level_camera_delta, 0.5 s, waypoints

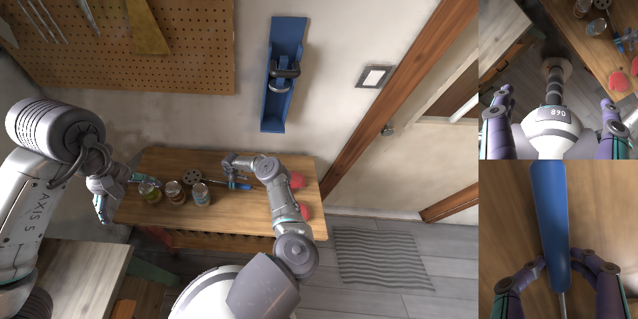R -23 785 443, 4 100 -1, -25 0 -97, 23, tips 0 -18 96, 8 17 96, -8 17 96. L -192 321 151, 0 100 0, 76 0 65, 83, tips 0 50 96, 8 -49 97, -8 -49 97. Camera 1612, 0 80 60, 100 0 0

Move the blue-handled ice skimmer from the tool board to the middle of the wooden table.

R502411495500500500518t500490500i500511501m500510501 L500500500
